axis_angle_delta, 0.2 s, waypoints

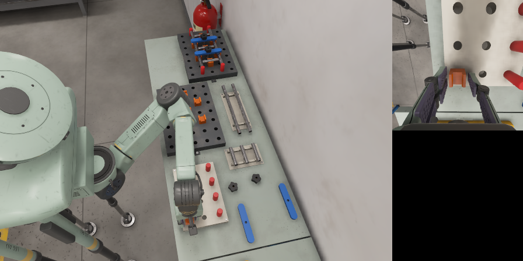R 490 -169 48, 0 0 -100, 100 0 0, 41. Base. Camera 462 -431 1006, 11 54 -84, 98 -20 0

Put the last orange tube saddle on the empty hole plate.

position: 0.0 0.0 0.0; gripper: 0.1
